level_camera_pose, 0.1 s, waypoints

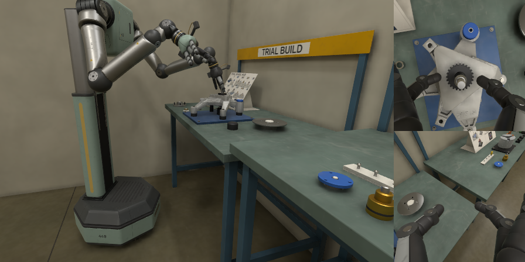R 46 -25 931, 74 54 -40, -48 1 -88, 54, tips 0 -37 145, 23 102 129, 0 35 146, -23 102 130. L 162 137 1412, 39 92 3, 6 0 -100, 59, tips 0 39 137, 23 -103 129, 0 -38 139, -23 -101 130. Base. Camera 1088, 0 28 96, 100 -1 0
R511494483574554460452501412054t500500500i500500500m500500500r500500500 L541534603539592503506500400059t500500500i500500500m500500500r500500500 B500500500

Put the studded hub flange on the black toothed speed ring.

R511494483574555460452500412054i500499501r500500501 L541533603539592504507501400060t500501500i500501501m500500499r500498499
